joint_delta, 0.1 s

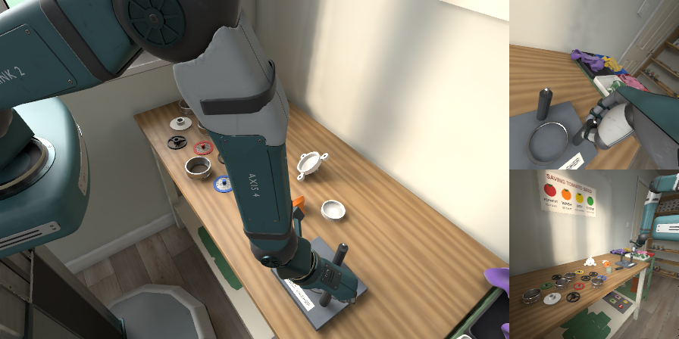R joints 35 60 111 -30 21, 513 -280 101, 18 14 -97, 63 -78 1, 12, tips 16 31 124, 22 58 125, 5 59 125. Torso joints 823. Camera 258 -436 718, 30 62 -72, 90 -43 0

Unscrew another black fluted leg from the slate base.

R496498493517453488t505543476i497470483m500484492
